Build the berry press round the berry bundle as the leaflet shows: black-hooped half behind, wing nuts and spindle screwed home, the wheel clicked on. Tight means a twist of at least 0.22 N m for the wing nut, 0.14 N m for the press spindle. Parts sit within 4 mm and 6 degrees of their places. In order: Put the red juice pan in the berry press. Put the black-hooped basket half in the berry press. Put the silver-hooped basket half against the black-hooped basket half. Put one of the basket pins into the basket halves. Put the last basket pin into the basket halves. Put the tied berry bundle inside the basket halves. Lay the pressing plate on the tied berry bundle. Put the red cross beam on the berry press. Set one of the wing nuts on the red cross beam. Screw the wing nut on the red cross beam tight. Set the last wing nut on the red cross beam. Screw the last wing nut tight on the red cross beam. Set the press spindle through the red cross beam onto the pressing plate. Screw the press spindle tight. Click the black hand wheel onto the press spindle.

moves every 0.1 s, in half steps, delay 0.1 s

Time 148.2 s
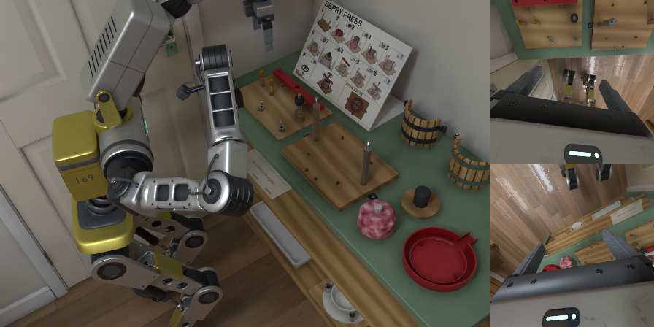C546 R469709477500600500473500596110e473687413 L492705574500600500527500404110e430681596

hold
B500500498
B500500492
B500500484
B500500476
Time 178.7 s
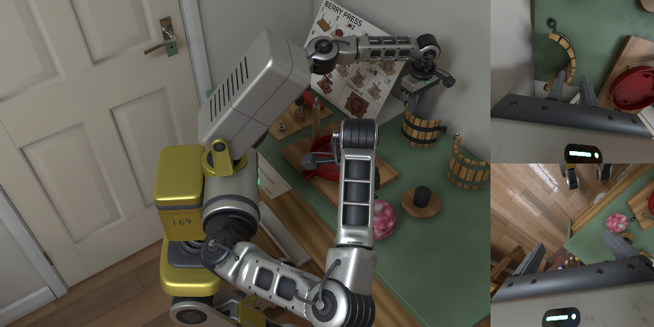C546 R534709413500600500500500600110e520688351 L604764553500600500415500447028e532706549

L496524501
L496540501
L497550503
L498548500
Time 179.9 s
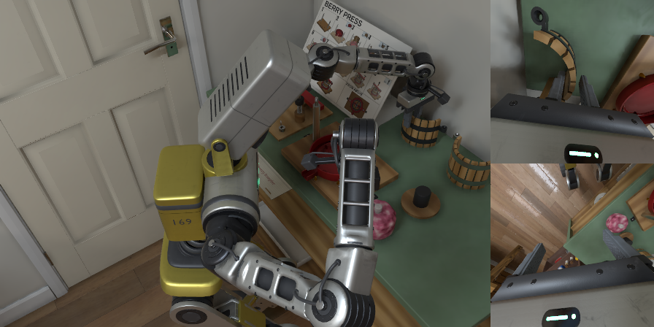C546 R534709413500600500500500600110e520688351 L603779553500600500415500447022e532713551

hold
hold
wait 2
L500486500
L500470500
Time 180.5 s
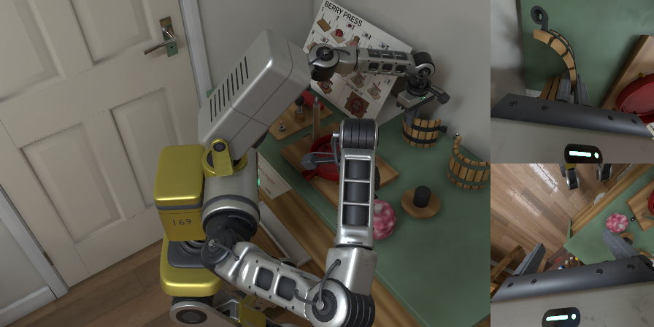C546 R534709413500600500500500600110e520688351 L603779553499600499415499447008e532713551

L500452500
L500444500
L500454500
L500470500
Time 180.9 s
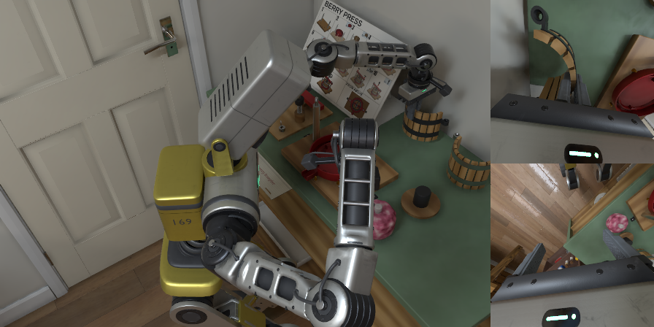C546 R534709413500600500500500600110e520688351 L603769554500600499416500447008e531708551

hold
hold
hold
L498498498502506498500
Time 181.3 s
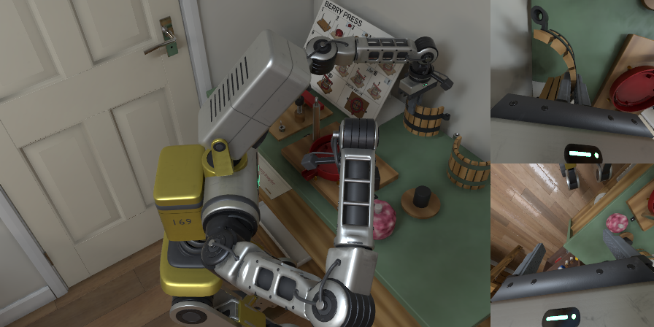C546 R534709413500600500500500600110e520688351 L603767554500600499415499447008e531707551

L495496497502512498500
L489494496500522500500
L485494495500532500500
L483494496500536500500
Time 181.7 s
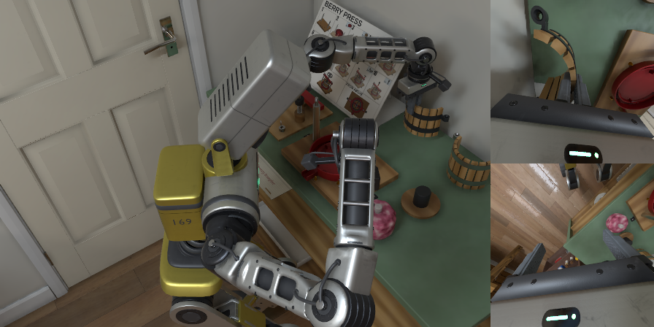C546 R534709413500600500500500600110e520688351 L601766553500600500409500457008e529706554

L480494494500536500500
L480494492500538500500
L480494494500538500500
L482494494500538500500e485488514
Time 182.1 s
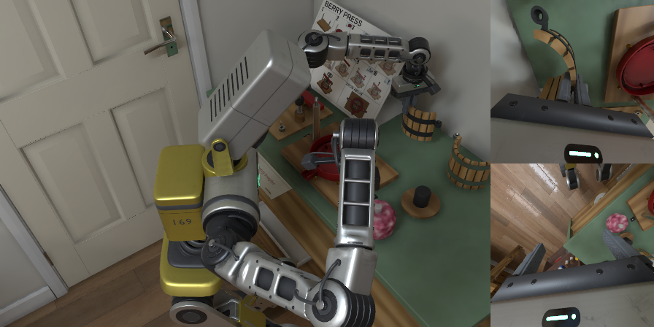C546 R534709413500600500500500600110e520688351 L597765551500600500401500484008e525705558

L482494494500538500500
L480494494500538500500
L481494496500536500500
L482492494500536500500
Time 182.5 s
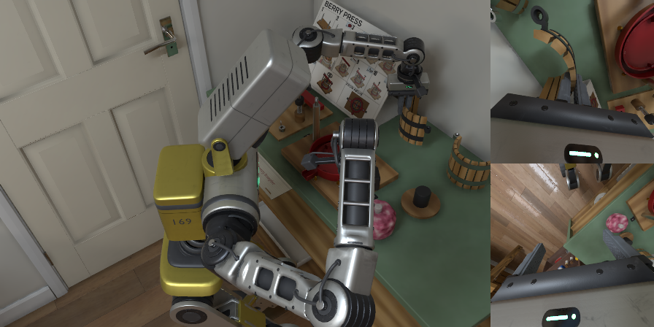C546 R534709413500600500500500600110e520687351 L593764550500600500401500513008e521703561

L482492494500538500500
L482494494500538500500
L482494494500538500500
L482494492500538500500
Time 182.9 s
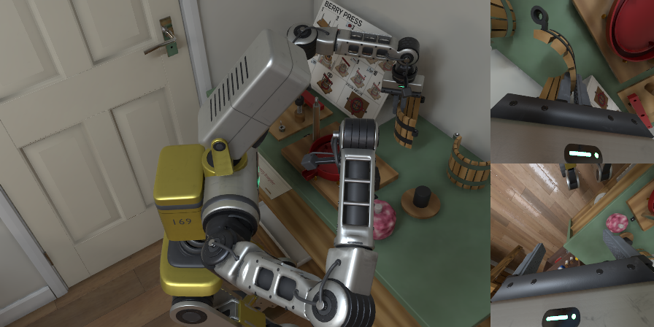C546 R534709413500600500500500600110e520687351 L589763549500600500408500540008e518703564

L482494494500536500500
L480494494500536500500
L480496494500538500500
L482496494500538500500
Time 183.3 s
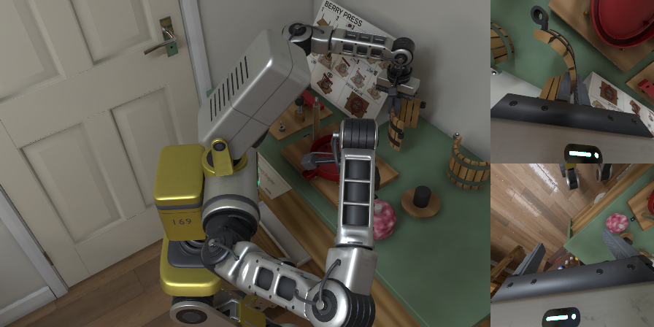C546 R534709413500600500500500600110e520687351 L585762548500600500423500564008e515703567

L482494494500538500500
L482492494500538500500
L482494494500536500500
L482494494498536500500
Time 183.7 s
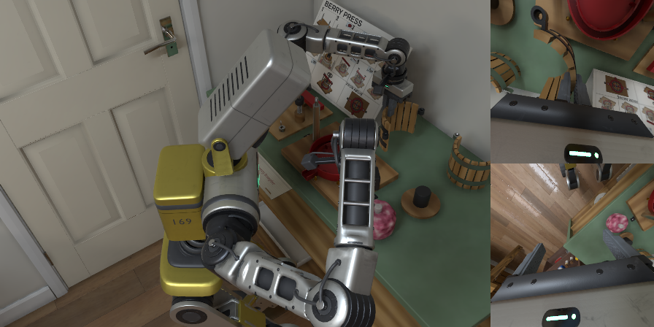C546 R534709413500600500500500600110e520687351 L581761546500600500445500583008e512704569

L480496494498538500500
L480496494500538500500e485494507
L480498494500538500500
L480498494500538500500
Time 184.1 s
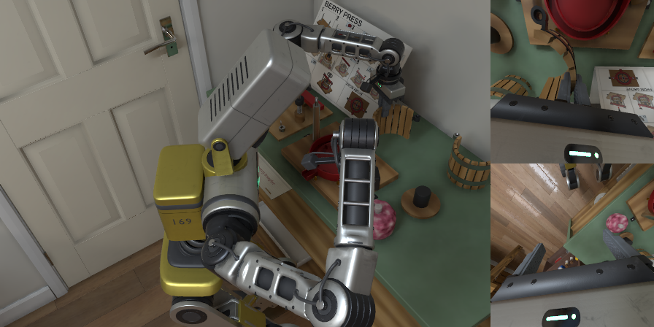C546 R534709413500600500500500600110e520688351 L577760545500600500470500595008e509703571

L480500494500536500500
L480500494500536500500
L480500494500538500500
L480498494500538502500
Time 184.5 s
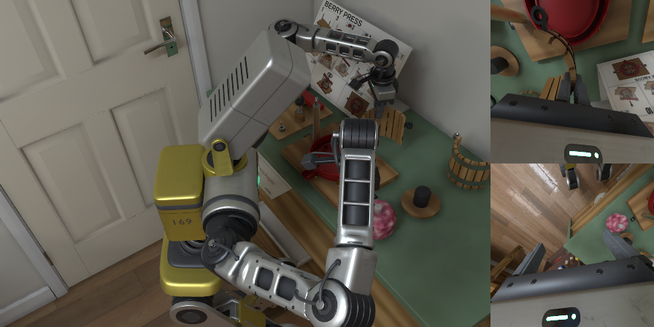C546 R534709413500600500500500600110e520688351 L573760544500600500498500600008e506704573

L480498494500538502500
L480500494500538500500
L480500494500536500500
L480500494500536500500
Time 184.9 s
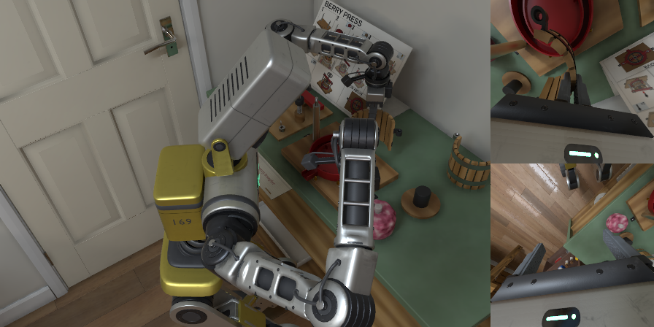C546 R534709413500600500500500600110e520688351 L568760543500600501527499596008e503705574

L480500492500538500500
L480500494500538500500
L480500494500538502500
L480500494500536502500e489498505
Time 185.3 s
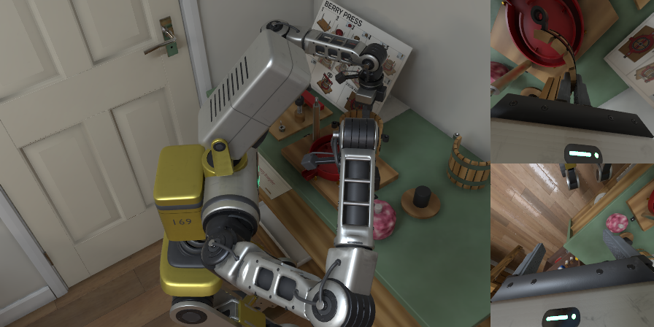C546 R534709413500600500500500600110e520688351 L564760542500600501553499585008e501707576

L480500494500536500500e487498505
L480498494498538500500e487500505
L480500494500538502500
L482508494500532500500
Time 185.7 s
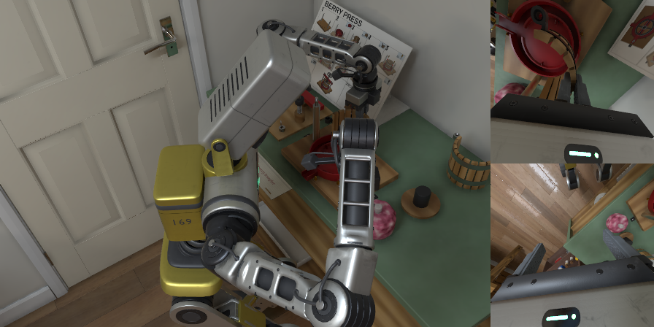C546 R534709413500600500500500600110e520688351 L560761541500600501574500567008e498707577

L484516493500526500500
L491520498500516500500
L496520499500508502500
L498512498
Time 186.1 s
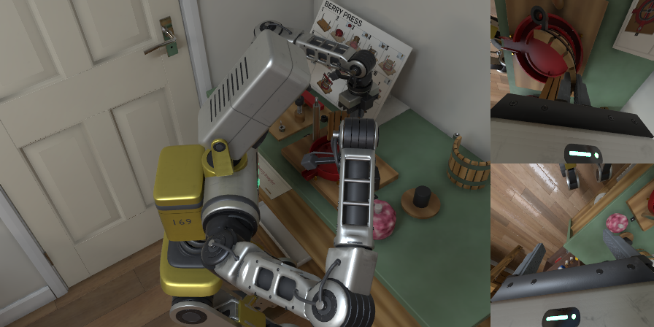C546 R534709413500600500500500600110e520688351 L557764540500600501584499554008e497708578

hold
hold
L502500500
hold
L500500500
